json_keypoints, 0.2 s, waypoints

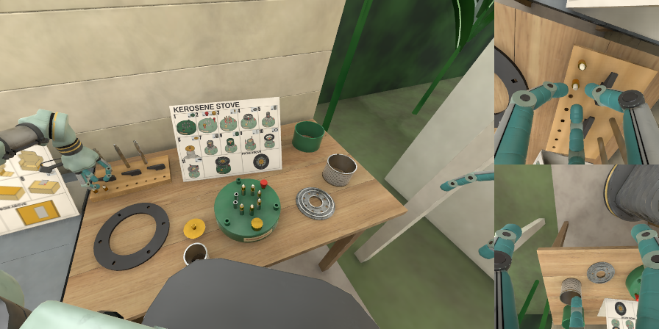R 379 -399 298, 0 0 -100, 1 100 0, 142, tips 0 -82 147, 71 41 147, -71 41 147. L 444 633 84, -1 0 -100, 22 98 0, 26, tips 0 21 147, 18 -11 147, -18 -11 146. Base. Camera 104 17 640, 68 14 -72, 20 -98 0
{"right": {"points": [378.8, -399.0, 418.1, 377.8, -480.4, 298.4, 379.2, -318.3, 297.9], "thumb": [0.0, -81.8, 146.7], "index": [70.7, 40.8, 146.7], "middle": [-70.8, 40.7, 146.7]}, "left": {"points": [445.2, 633.1, 204.3, 449.4, 655.5, 84.3, 439.3, 610.6, 84.4], "thumb": [0.0, 20.8, 147.0], "index": [18.3, -10.5, 146.8], "middle": [-18.2, -10.6, 146.4]}, "base": [0.0, 0.0, 0.000]}

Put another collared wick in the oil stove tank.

{"right": {"points": [378.3, -399.2, 418.3, 377.3, -480.6, 298.5, 378.7, -318.5, 298.1], "index": [70.7, 40.7, 146.8]}, "left": {"points": [445.1, 633.1, 202.4, 449.4, 655.8, 82.4, 439.4, 611.0, 82.3], "index": [18.2, -10.4, 146.9], "middle": [-18.4, -10.6, 146.3]}}
